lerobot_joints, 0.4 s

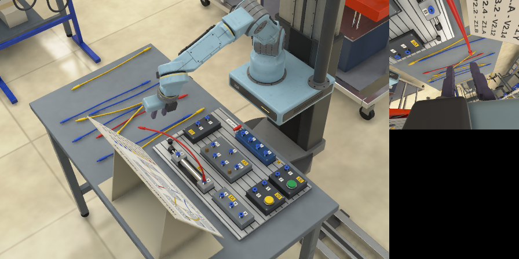R joints -36 39 -36 72 -17 81 -100, 649 119 215, 15 -25 -96, 98 -10 18, 28. Torso joints 455. Base. Camera 1206 1144 1398, -37 -56 -74, -80 60 -5
{"j1.pos": -36.1, "j2.pos": 38.8, "j3.pos": -35.6, "j4.pos": 72.0, "j5.pos": -16.9, "j6.pos": 80.7, "j7.pos": -99.7, "grip.pos": 39, "t1.pos": 454.9, "forward.pos": 0.0, "left.pos": 0.0, "turn_left.pos": 0.0}

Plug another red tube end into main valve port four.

{"j1.pos": -33.7, "j2.pos": 42.7, "j3.pos": -36.6, "j4.pos": 70.1, "j5.pos": -20.9, "j6.pos": 76.8, "j7.pos": -108.0, "grip.pos": 39, "t1.pos": 455.2, "forward.pos": 0.0, "left.pos": 0.0, "turn_left.pos": 0.0}
